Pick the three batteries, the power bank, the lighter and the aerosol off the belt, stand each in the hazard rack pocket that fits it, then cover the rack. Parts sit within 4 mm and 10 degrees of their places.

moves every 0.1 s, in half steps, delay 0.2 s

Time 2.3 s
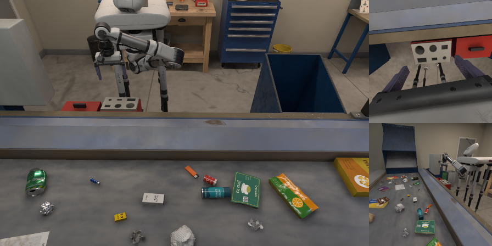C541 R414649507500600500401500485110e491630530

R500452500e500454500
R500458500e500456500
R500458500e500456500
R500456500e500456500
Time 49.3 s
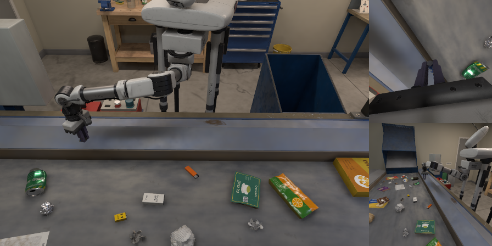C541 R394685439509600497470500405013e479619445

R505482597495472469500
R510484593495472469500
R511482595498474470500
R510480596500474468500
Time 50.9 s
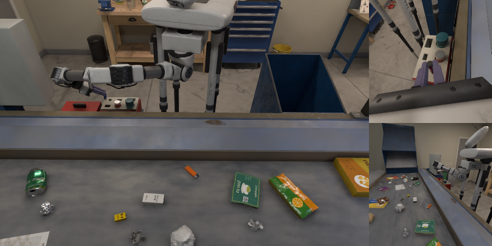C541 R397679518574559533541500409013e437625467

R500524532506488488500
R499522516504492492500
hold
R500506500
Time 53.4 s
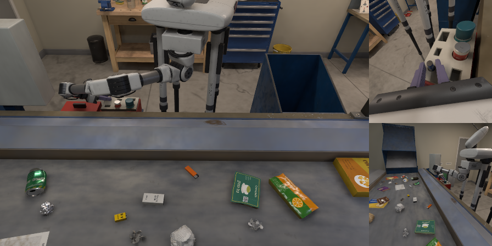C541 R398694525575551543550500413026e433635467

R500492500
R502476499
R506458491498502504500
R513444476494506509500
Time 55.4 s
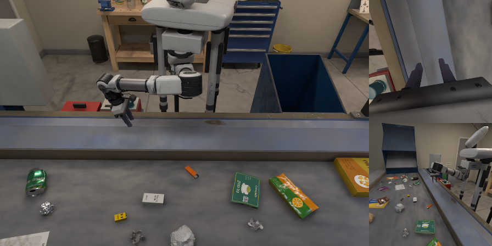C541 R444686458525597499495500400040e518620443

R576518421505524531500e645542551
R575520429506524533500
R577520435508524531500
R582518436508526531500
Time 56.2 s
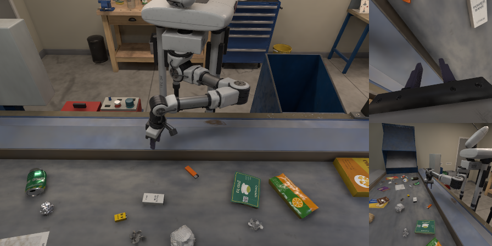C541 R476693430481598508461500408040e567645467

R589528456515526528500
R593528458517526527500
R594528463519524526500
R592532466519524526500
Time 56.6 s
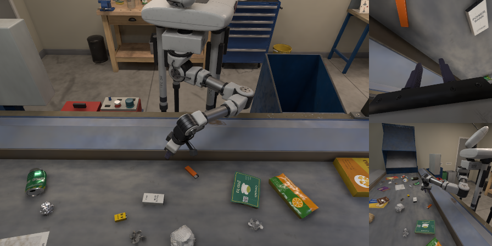C541 R493698421465591523446500416040e573658475

R587534474520524525500e493524497
R585536481519524523500e492498489
R576536490518522519500e491482484
R563538495515518514500e489482481
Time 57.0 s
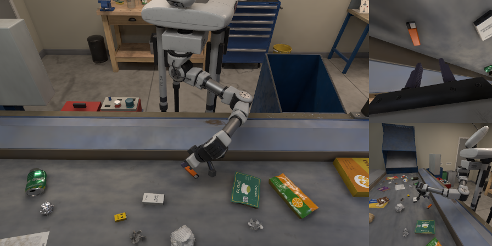C541 R509704416455580539434500425040e573663476

R540538501513514511500e488488484
R521534502507510507500e490494485
R510524503505506504500e492498489
hold
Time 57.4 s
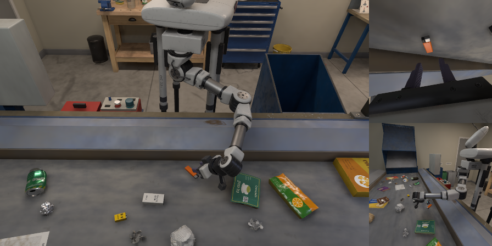C541 R521712416452570553426500433040e570660472

R500502500500500500500
hold
hold
R497518502
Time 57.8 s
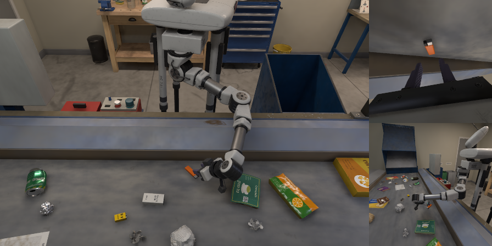C541 R521714416453570554425500434040e570660471

R491538504
R486558508
R487562509
R490552510
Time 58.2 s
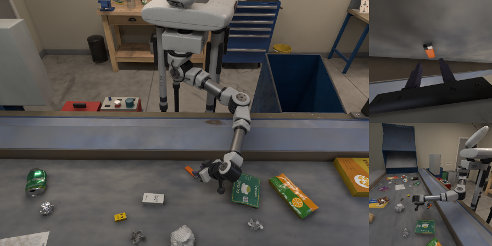C541 R520720417453570554425500434040e569664471

R494536509
R496520505
R498510501
hold
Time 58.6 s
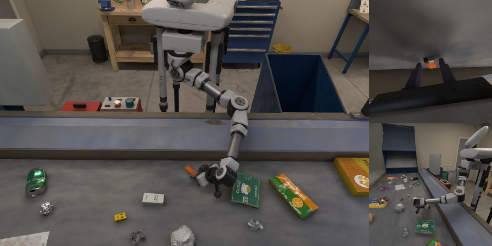C541 R518728418453569554425500434040e569668472

hold
R500500500500500500460
hold
hold
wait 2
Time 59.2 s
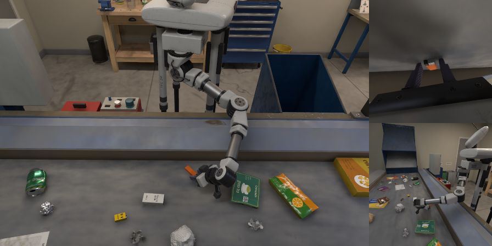C541 R518729418453570554425500434039e568668472

hold
R500498500
R500488500
R500474500
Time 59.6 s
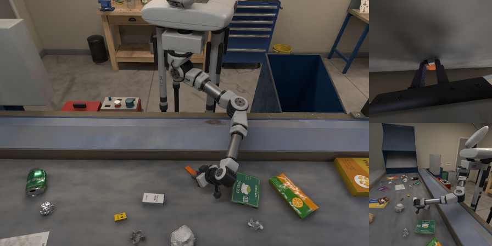C541 R518729418453570554425500434023e568668472

R499456498
R497446500
R497450500
R500462500
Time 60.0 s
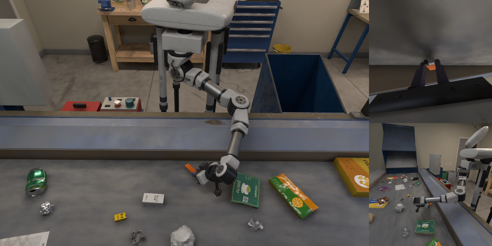C541 R518723418453570554425500434023e569666472

R500478500
R500492500
hold
hold
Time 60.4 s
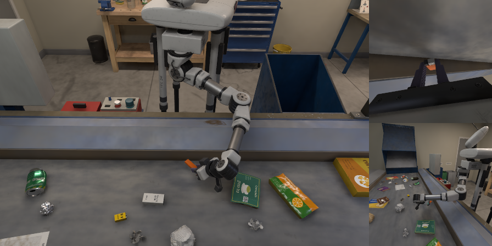C541 R518716418453570554425500434023e570662472

R500490497499496498500
R497476495495490496500
R489456495491482491500
R480444500489476488500e528458532
R468436500487470485500e528448532
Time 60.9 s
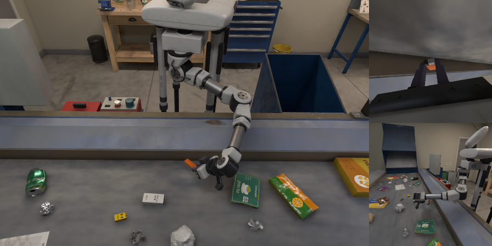C541 R517713417452572550428500431023e571661473

R458436503487466485500e525446531
R449438507487464482500
R444440515489464481500
R442444522489464481500
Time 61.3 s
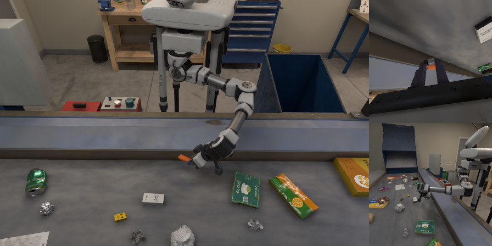C541 R509699418452582531447500415023e577649481

R440448526492466481500
R440452530492466481500
R443458534493466480500
R445464537494464477500
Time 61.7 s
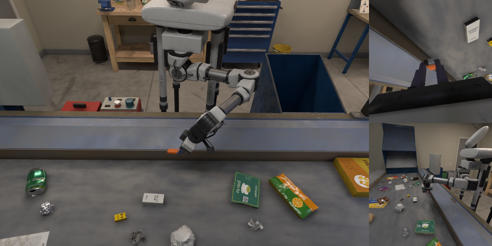C541 R498690422457589516466501406023e579639484

R445466540497464478500
R444468542498464477500e470430489
R443468548499464478500e469458478
R441470552501466477500e469478463
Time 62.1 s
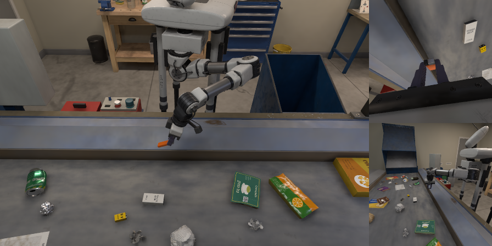C541 R486682431471596502493500400023e574619485

R442474554502466479500e461484452
R444476555504464478500e451488442
R447478560504464478500e447490440
R449480566507464478500e439494435
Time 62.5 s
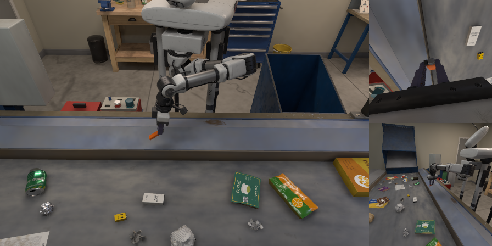C541 R476677440484599498514500401023e569616479

R450482568508464480500e432498433
R450482568509464479500e423502430
R447480567509464479500e414506428
R448480569512464479500e409500437
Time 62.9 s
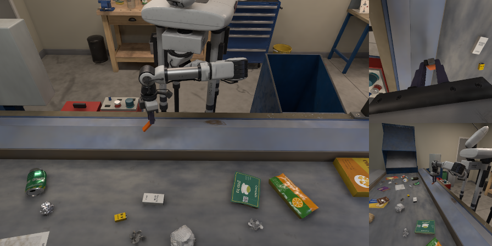C541 R464672455501600501540500409023e553614463

R449482573513464481500e410484454
R450484578514464482500e411490458
R448484579514464482500e410496461
R447486580517466483500e409514459
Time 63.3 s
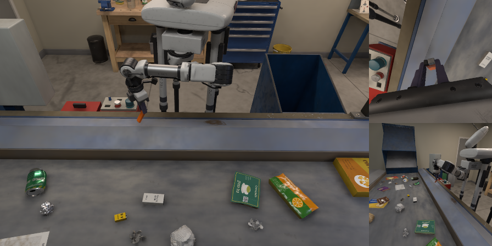C541 R454668469514598511562500421023e536612453

R442488581518466484500e412506470
R440490585518464487500e413514471
R440492587518464487500e414516476
R438498589521464488500e420516481
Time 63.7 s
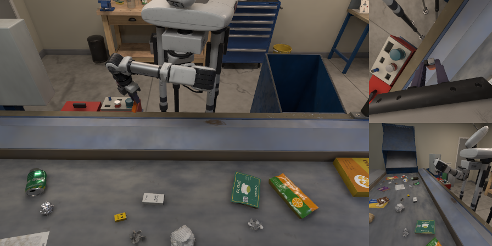C541 R443666485520594526579500438023e518614446

R436504585521464488500e421526483
R436508583520464490500e428540482
R436510583521464492500e436536487
R437516580523464494500e445526492
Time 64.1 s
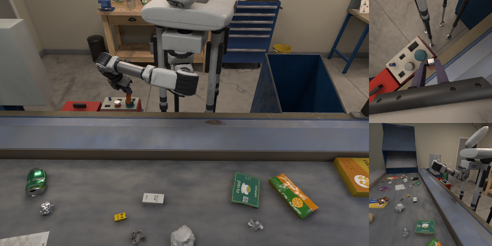C541 R430666503520588543591499459023e501619442

R438524579524464495500
R444534572522466497500
R450542560520468498500
R460546541517472500500
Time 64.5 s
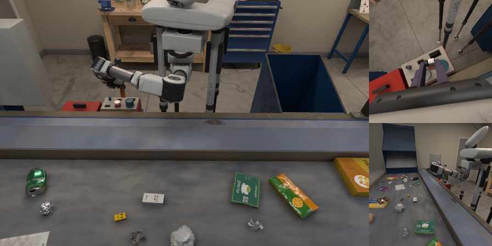C541 R419670517513580558598499479023e493623441

R471546525514478502500
R483536510508484501500
R491524504506488501500
R496512501
